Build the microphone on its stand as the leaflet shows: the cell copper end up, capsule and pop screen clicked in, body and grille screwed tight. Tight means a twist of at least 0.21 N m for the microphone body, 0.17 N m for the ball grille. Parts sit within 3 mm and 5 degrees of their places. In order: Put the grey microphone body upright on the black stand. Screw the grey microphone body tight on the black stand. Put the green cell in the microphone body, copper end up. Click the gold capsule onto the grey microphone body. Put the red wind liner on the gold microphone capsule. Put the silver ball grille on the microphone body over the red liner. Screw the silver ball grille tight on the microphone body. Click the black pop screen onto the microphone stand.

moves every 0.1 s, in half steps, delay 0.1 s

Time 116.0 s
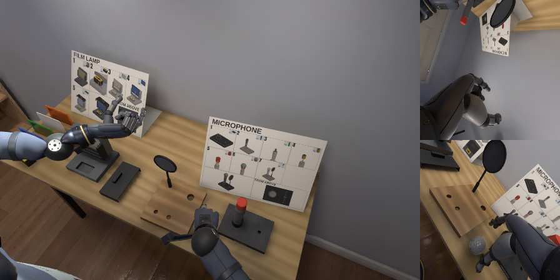C552 R495724328500600499499501600087t515496624i523597626m506598625r490540566l479539560e543674238 L443640390539469587411464527039t516490624i515416625m506457574r490460566l478460559e328624337

R501552502t500504500i500500501m500500501r500500498l500500498
R502542499t500497498i500498500m500497500r500499500l501500500
R500528500t500500499m500496500r500500501l500500501
Rt500500499m500497499r500500501l500500501
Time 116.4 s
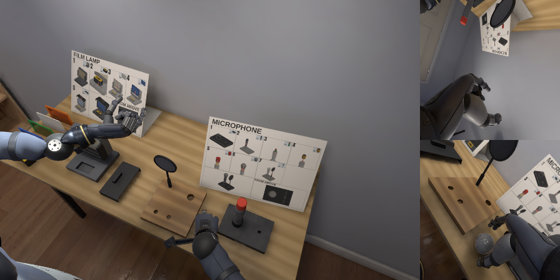C552 R495735328500600499499501600077t515501625i523592626m506593626r490540565l479539559e539676237 L443640390539469587411464527039t516490624i515416625m506457574r490460566l478460559e328624337

Rt500503500m500498500
Rt500509501i500496501m500495500r500500498l500500498
Rt500501500i501500500m501500500r500500499l501500500
R502500499501498502500t500503500i500496500m501495500r500500501
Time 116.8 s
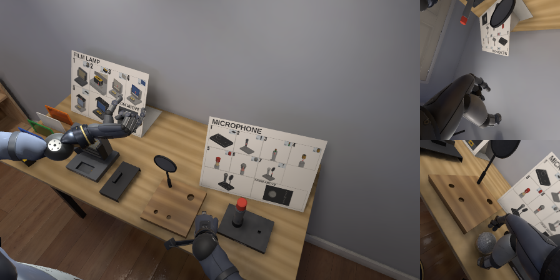C552 R495736328500600499499501600069t515506625i523590626m506589625r490540565l478539559e539676237 L443640390539469587411464527039t516490624i515416625m506457574r490460566l478460559e328624337

Ri500498500m500495500r500500501l500500501
R500500500t500503500i500496500
Rt500503500i500496500m500495500
Rm500495500
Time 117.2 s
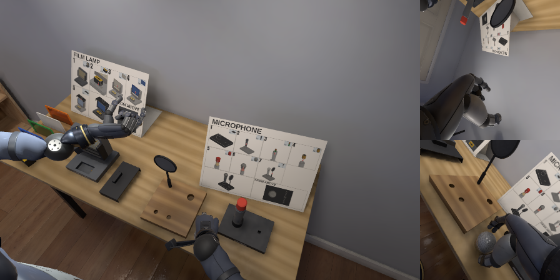C552 R495736328499600500498500600063t515507625i524586626m506584625r490540566l479539560e539676236 L443640390539469587411464527039t516490624i515416625m506457574r490460566l478460559e328624337

Rt500503500i500496500m500495500
Rt500503500i500496500m500495500
Rt500503500i500496500m500495500
Rt500503500i500495500m500495500
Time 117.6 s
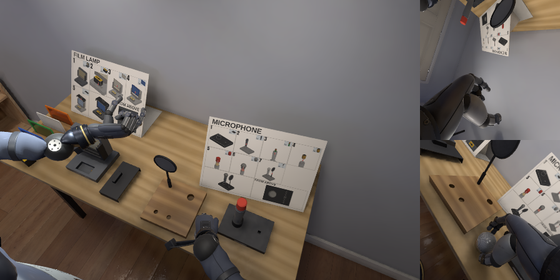C552 R495736328499600500498500600055t515510625i524582626m506578626r490540566l478539560e539676236 L443640390539469587411464527039t516490624i515416625m506457574r490460566l478460559e328624337

Rt500504500i500495500m500495500
Ri500495500m500495500
Rt500499500i500494500m500500499
Ri500494500
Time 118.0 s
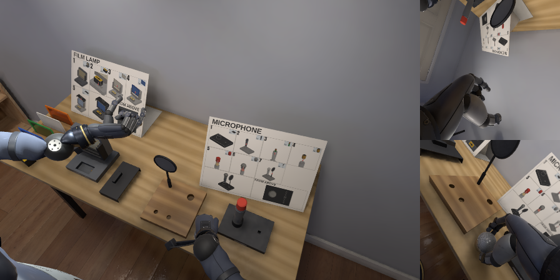C552 R495736328499600500498500600048t515512625i524575626m506574626r490540566l478539560e539676236 L443640390539469587411464527039t516490624i515416625m506457574r490460566l478460559e328624337

Rt500501500i500499500m500499500
Rt501512499i499496499m500494499r500500499l500500499
Rt502522497i499492498m500490498r500500497l501500497
Rt502529494i499487497m500487496
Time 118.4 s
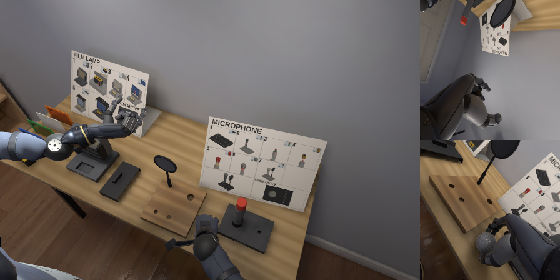C552 R495736328499600500498500600047t515511625i524573626m506573625r490540566l478539559e539676236 L443640390539469587411464527039t516490624i515416625m506457574r490460566l478460559e328624337

Rr500500497l501501497
R500488500500498500500t501528494i498485496m499485495r500500497
R500466500499490498500r500500497l500500498
R503440501501478497500r500500497l500500498
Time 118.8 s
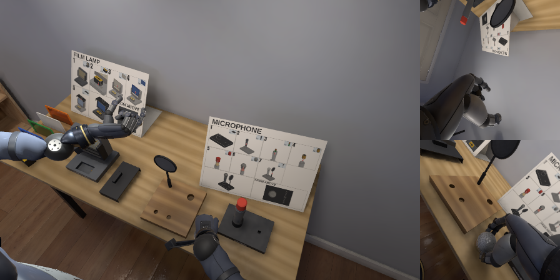C552 R495734328499600500497500600044t515514624i524572625m506573625r490540561l479540555e541675237 L443640390539469587411464527039t516490624i515416625m506457574r490460566l478460559e328624337

R504416499500462500500e560442523
R506402501500452500500t502528494i499486497r500501497l500501498
R512394504500448500500
R516392506498446501500
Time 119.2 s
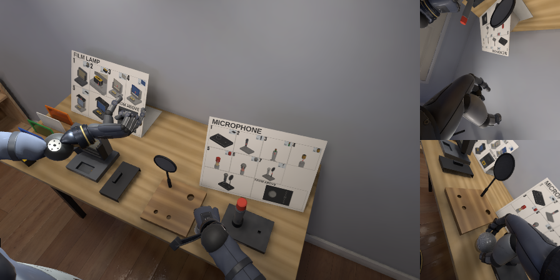C552 R496718328501600500472500596044t515513624i524572625m506572625r490540559l479540553e551665241 L443640390539469587411464527039t516490624i515416625m506457574r490460566l478460559e328623337

R523392509498444501500r500501499l500501498
R534398511498444501500
R549406516498446501500
R564420525498446501500r499501499
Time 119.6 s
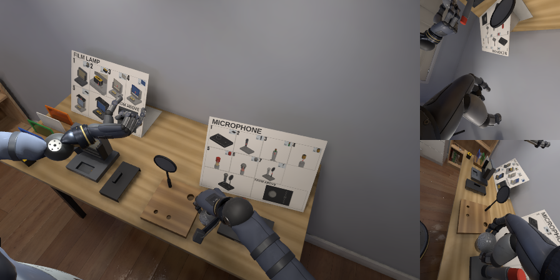C552 R502693330501600500432501574044t515513624i524572625m506572625r490542557l478542551e563645248 L443641390539469587411464527039t516490624i515416625m506457574r490460566l478460559e328624337

R579440530498446501500
R583460532500450500500
R576478529500458500500
R561494524500466500500
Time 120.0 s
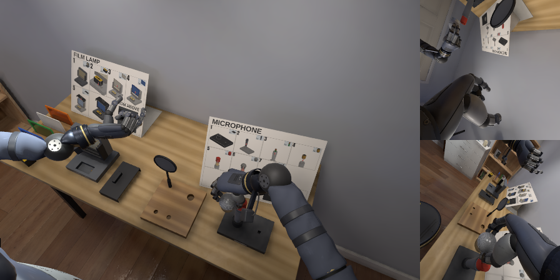C552 R519682337501600500410500543044t515513624i524572625m506572625r490542556l478542551e564639255 L443641390539469587411464527039t516490624i515416625m506457574r490460566l478460559e328624337

R540510514500474500500
R522514507500482500500
R508508502
R503502501
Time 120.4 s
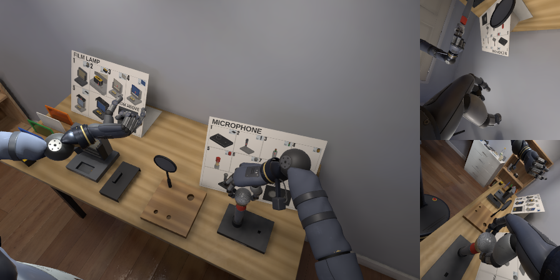C552 R526683340500600500404500527044t515513624i524572625m506572625r490542556l478542551e563640259 L443641390539469587411464527039t516490624i515416625m506457574r490460566l478460559e328624337

hold
hold
R500502500
R501506502497500502500
R501510502495500503500
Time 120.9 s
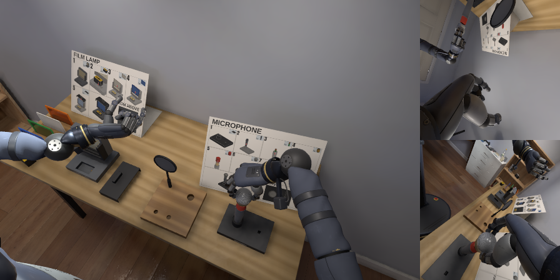C552 R526684340500600500404500527044t515513624i524572625m506572625r490542556l478542551e563640259 L443640390539469587411464527039t516490624i515416625m506457574r490460566l478460559e328624337

R501512502
R500512500
R500510500
R500510500
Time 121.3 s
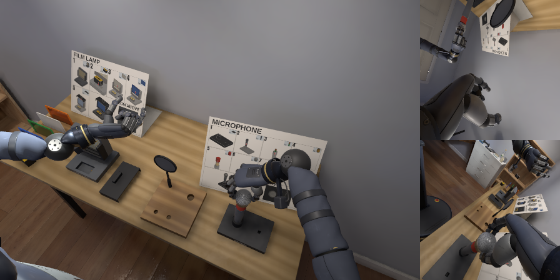C552 R527686340498600498404499527044t515513624i524572625m506572625r490542556l478542551e562641260 L443641390539469587411464527039t516490624i515416625m506457574r490460566l478460559e328624337

R500510500
R499512498
R499512498
R500510500
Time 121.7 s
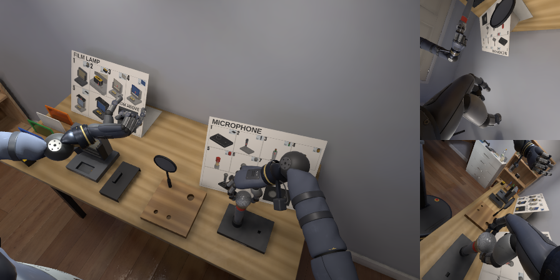C552 R527689340499600498404499527044t515513624i524572625m506572625r490542556l478542551e561642260 L443641390539469587411464527039t516490624i515416625m506457574r490460566l478460559e328624337

R500510500
R500510500
R500510500
R500510500
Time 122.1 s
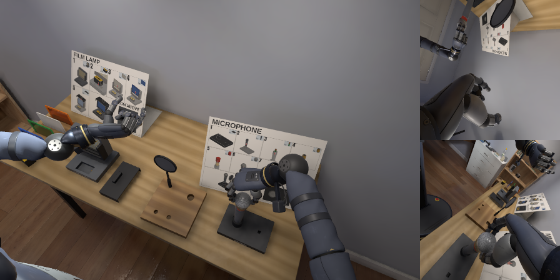C552 R527691340499600498404499527044t515513624i524572625m506572625r490542556l478542551e561643260 L443640390539469587411464527039t516490624i515416625m506457574r490460566l478460559e328624337

R500512500
R500512500
R500510500
R500510500
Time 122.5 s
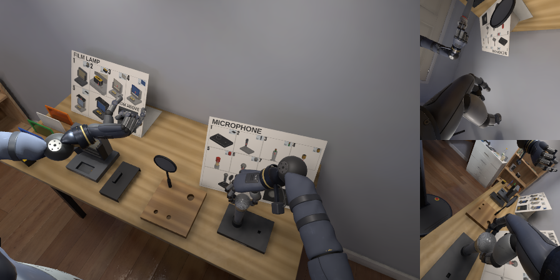C552 R527694340498600498404499527044t515513624i524572625m506572625r490542556l478542551e561644260 L443640390539469587411464527039t516490624i515416625m506457574r490460566l478460559e328624337

R499510498
R499508498
R500504500
hold
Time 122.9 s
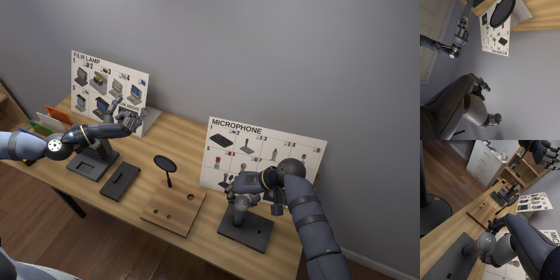C552 R526696340499600498404499527044t515513624i524572625m506572625r490542556l478542551e560645260 L443640390539469587411464527039t516490624i515416625m506457574r490460566l478460559e328624337

hold
R504500499500542500500
R506500498500582500500
R507498496503594501500
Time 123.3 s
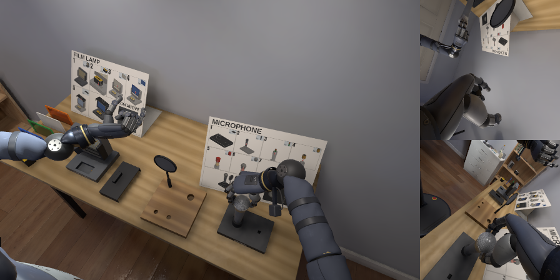C552 R527696340498600498411499546043t515514624i524572625m506572625r490542556l478542551e562645253 L443641390539469587411464527039t516490624i515416625m506457574r490460566l478460559e328624337

R505500497503592501500
R503500498500590500500t504527494i497485496m500484495r500501500e498520449
R501498497500590500500e474560460
R502498496502594499500e461574473
